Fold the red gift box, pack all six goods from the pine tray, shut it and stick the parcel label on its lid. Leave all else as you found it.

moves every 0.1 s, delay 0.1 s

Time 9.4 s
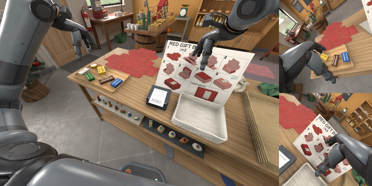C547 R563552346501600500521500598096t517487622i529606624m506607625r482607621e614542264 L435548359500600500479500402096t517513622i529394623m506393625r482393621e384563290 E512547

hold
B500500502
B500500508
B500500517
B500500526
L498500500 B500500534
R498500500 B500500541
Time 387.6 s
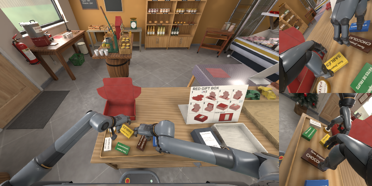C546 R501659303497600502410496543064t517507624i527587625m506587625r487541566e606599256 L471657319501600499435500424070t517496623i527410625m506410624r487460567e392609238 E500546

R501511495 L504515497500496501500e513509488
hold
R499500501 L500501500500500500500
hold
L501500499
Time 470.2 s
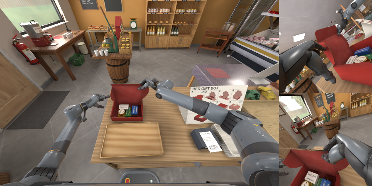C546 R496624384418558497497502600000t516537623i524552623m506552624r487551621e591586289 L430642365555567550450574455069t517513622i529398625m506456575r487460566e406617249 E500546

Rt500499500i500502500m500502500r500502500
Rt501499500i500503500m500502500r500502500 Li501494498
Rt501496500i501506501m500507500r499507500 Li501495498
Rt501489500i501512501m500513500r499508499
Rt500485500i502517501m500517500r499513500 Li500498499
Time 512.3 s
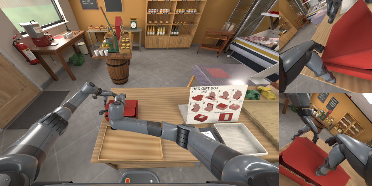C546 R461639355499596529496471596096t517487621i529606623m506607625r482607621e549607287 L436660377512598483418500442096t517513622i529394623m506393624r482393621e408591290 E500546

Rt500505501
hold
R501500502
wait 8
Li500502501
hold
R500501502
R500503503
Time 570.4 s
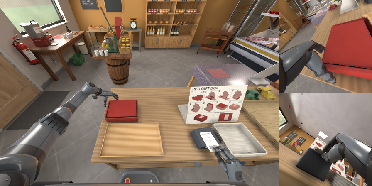C546 R608656284490534594496406534000t517541623i524554624m506553624r486542556e568609187 L436660377512598483418500443096t517513622i529394623m506393624r482393621e408591291 E500546

hold
L499500499
R500500500
hold
hold
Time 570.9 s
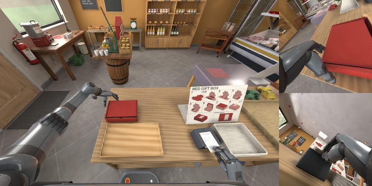C546 R608656284490534594496406534000t517541623i524553624m506553624r486543556e568609187 L436660376512598483418500443096t517513622i529394623m506393624r482393621e408591290 E500546

hold
hold
hold
hold
L501500501
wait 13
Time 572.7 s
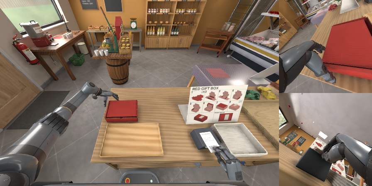C546 R608656284490534594496406534000t517541623i524553623m506553624r486543556e568609187 L436660377512598483418500443096t517513622i529394623m506393624r482393621e408591290 E500546

hold
hold
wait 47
R500496498
R500492496
R501487493
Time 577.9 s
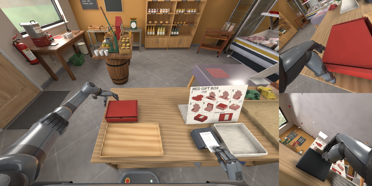C546 R608655284490534594496406534000t517541623i524553623m506553624r486543556e567608185 L436661377512598483418500443096t517513622i529394623m506393624r482393621e408591290 E500546

R500483493 L500499499
R499482494
R498481496
R498481497
R498482498
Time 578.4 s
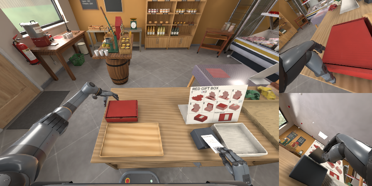C546 R608646281490534593496406534000t517541623i524553623m506552624r486543556e565604181 L436660377512598483418500443096t517513622i529394623m506393624r482393621e408591290 E500546

R498482498
R498484498
R498487498
R499491499
R500495499
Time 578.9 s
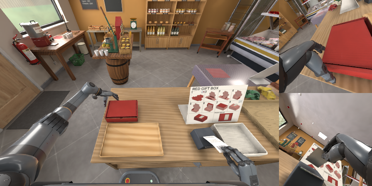C546 R607637280490534593496406534000t517541623i524553623m506552624r486543556e563600176 L436660377512598483418500443096t517513622i529394623m506393624r482393621e408591290 E500546

hold
hold
hold
hold
hold
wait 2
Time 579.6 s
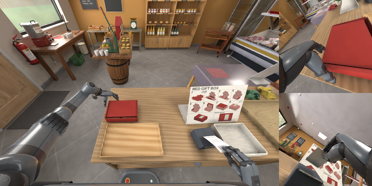C546 R607636279490534594496406534000t517541623i524553623m506552624r486543556e563599175 L436660377512598483418500443096t517513622i529394623m506393624r482393621e408591290 E500546

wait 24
Re505497498
Re517488494
Rt503512496i499493498e527480492
Re531477494
R500500500e531476497
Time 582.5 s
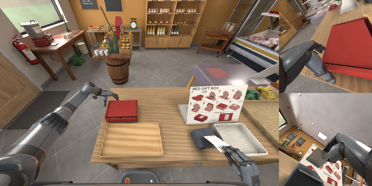C546 R607636279490534594496406534000t517541623i524553624m506552624r486543556e570594173 L436660377512598483418500443096t517513622i529394623m506393624r482393621e408591290 E500546

Re532476500
Re532476502
Re532477506
Re533476509
Re533477513
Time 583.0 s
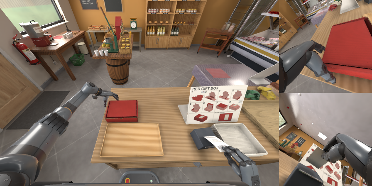C546 R606636279490534594496406534000t518541623i524553624m506552624r486543556e587581174 L436661377512598483418500443096t517513622i529394623m506393624r482393621e408591290 E500546

Re533477517
Re532478521
Re531479524
Re529481528
Re527482531
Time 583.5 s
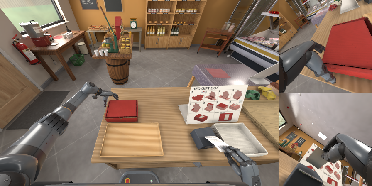C546 R606636279490534594496406534000t518541623i524553624m506552624r486543556e605568184 L436660377512598483418500443096t517513622i529394623m506393624r482393621e408591290 E500546

Re524484533
Re521487534
Re518489533
Rt501512496m500495498e516491534
R499500500e513493533
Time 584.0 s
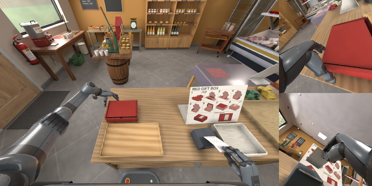C546 R606636279491534594496406534000t518541623i524553624m506552624r486543556e618560201 L436660377512598483418500442096t517513622i529394623m506393624r482393621e408591290 E500546

R494499501e508494524 L499498500
R484496503500499500500e504495513 L499494500
R472493505499499500500 L500488501
R462491507499498500500 L500484501
R456489509499497500500e502496506 L500481502
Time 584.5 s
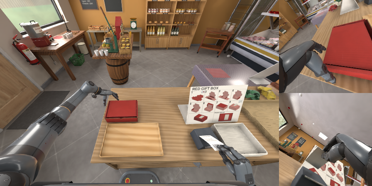C546 R595634282489535593496406535000t517541623i524553624m506552624r486543556e622556212 L436656377512598483418500443096t517513622i529394623m506393624r482393621e406590290 E500546

R456488508499498500500 L500481502
R457488508498498500500 L502483502500501500500
R456489508 L503487498501503501500
R456492510499498501500 L505491495502505502500
R456496514499499501500 L505492493502506503500
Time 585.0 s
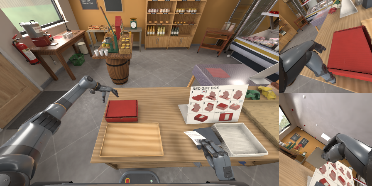C546 R573628286487537592495407537000t517541623i524553624m506552624r486543556e622556213 L437647377510598484416500445096t517513622i529394623m506393624r482393621e403588289 E500546

R457500517498500500500 L505493493502506503500
R458500519498500500500 L505494494502506502500
R459500519498500500500 L504494494502506502500
R459501519497501499500 L505493494502506503500
R457501519 L506493494502506503500
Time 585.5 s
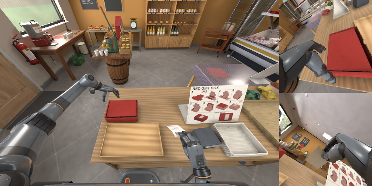C546 R550627296488540591495408540000t517541623i524553624m506552624r486543556e617572206 L439644374503599488411497455096t517513622i529394623m506393624r482393621e399586287 E500546

R456500519498500500500 L505493495501506502500
R456500519497500500500 L505493496501506502500
R455500518497500500500e472541503 L506493495502506503500
R456501518498501500500e469539507 L506494494502506503500
R457502518498501500500e467538508 L505495494502506502500
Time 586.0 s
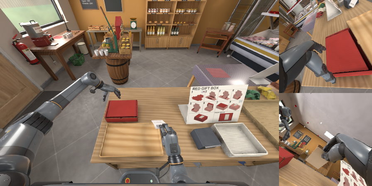C546 R525628306491544590496410543000t517541623i524553624m506552624r486543556e605596204 L442640371496600491406494465096t517513622i529394623m506393624r482393621e397585287 E500546

R457502518498500500500 L506496496502506502500
R457502517497500500500 L506498498502505502500
R458502520498501500500 L507499500503506501500
R461502526499501500500 L506500499503506501500
R463503530499501500500 L506499499503506501500
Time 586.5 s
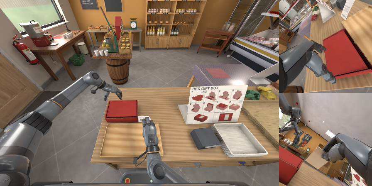C546 R500629319494546588497411546000t517541623i524553624m506552624r486543556e580618212 L446639369492600498403492477096t517513622i529394623m506393624r482393621e397584287 E500546

R465504530499502500500e463520527 L506499500502506502500
R466505530 L507499499502506502500
R467505531500501501500e467512534 L507499499503506501500
R467505532500502501500e468509536 L507500500503506501500
R467505532499502500500e465505534 L507500500502506501500
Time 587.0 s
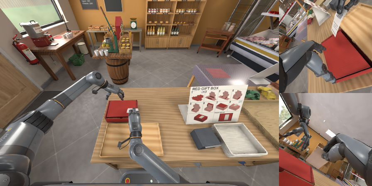C546 R484631334496546589499411546000t517541623i524553624m506552624r486543556e564626226 L449639369490599503401490487096t517513622i529394623m506393624r482393621e398584288 E500546

R469506531 L506499499502506502500
R472509529500501500500 L506500499503505502500
R478510525500501500500 L506500499502504501500
R485510519e484497521 L505499499501504500500
R491508512e494497518 L503499500501503500500
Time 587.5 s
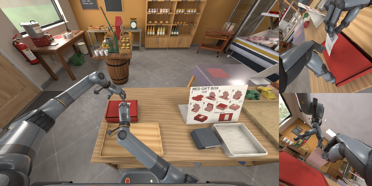C546 R469635350499546589499411546000t517541623i524553624m506552624r486543556e546627242 L452639369487599508401488496096t517513622i529394623m506393624r482393621e399584289 E500546

R497504505e499499510
hold
L500499499
hold
hold
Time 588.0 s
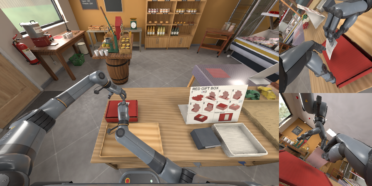C546 R467637352499547588499412547000t517541623i524553624m506552624r486543556e545626247 L453638369488599509401488498096t517513622i529394623m506393624r482393621e399584289 E500546

hold
hold
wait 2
Rt501512495i499492496m500496498
hold
hold
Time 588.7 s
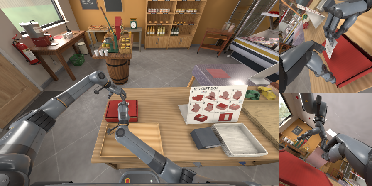C546 R467637352499547588499412547000t517541623i524553624m506552624r486543556e545626247 L453638369488599509401488498096t517513622i529394623m506393624r482393621e399584289 E500546

hold
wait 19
R500502500 L500501500
R500505500 L499503499
R499507500 L500504499
R500509500 L500505499
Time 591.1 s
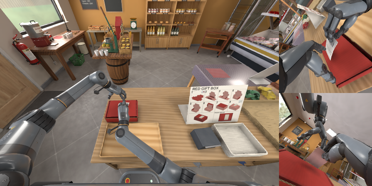C546 R467638352499547588499412547000t517541623i524553623m506552624r486543556e545626247 L452639369488599509401488498096t517513622i529394623m506393624r482393621e399584289 E500546

R500509498 L500505499
R501509496 L499505499
R501509495 L499505499
R501509495 L499506499
R500509495 L500505499
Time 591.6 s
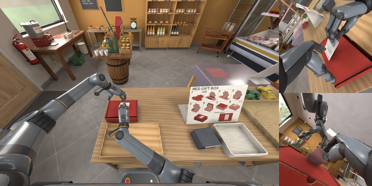C546 R467643351499547588499412547000t517541623i524553623m506552624r486543556e544626247 L452642369488599509401488498096t517513622i529394623m506393624r482393621e399585289 E500546

R500509496 L500505499
R500508497 L500505499
R500508497 L500505499
R500508497 L500505499
R501508497 L499505499
